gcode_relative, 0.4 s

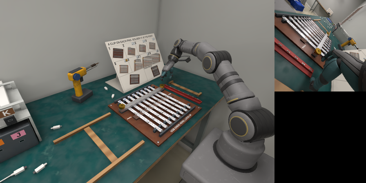R 525 -162 42, 0 0 -100, 9 100 0, 38, tips 13 4 99, 13 71 94, 5 37 62. Base. Camera 58 531 450, 62 -59 -52, -68 -73 2

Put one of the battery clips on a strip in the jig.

G91 G1 X0.7 Y-0.9 Z-16.3 A0.0 B0.0 C0.0 S14.8
M100 (thumb) 1.2 11.5 -2.1
M100 (index) 1.5 -14.8 0.0
